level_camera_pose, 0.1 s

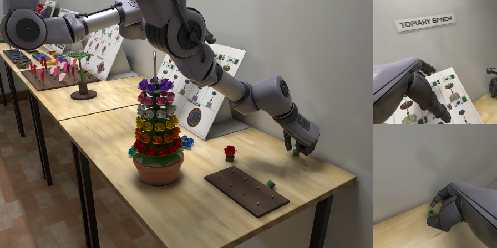R 314 443 867, 0 92 39, 97 10 -24, 14, tips 15 26 124, 22 67 125, 5 44 74, -11 40 66, -27 38 60. L 37 211 1081, 65 75 -15, -74 56 -37, 96, tips 15 12 123, 26 -105 124, 5 -106 125, -16 -106 122, -40 -102 103. Base. Camera 468, 0 39 92, 100 0 0
R578611467500592539597510476014t500500500i500500500m500500500r500500500l500500500 L509553520565575485426556463096t500500500i500500500m500500500r500500500l500500500 B500500500

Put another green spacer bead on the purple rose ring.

R578613466500592539597510476014l500500501
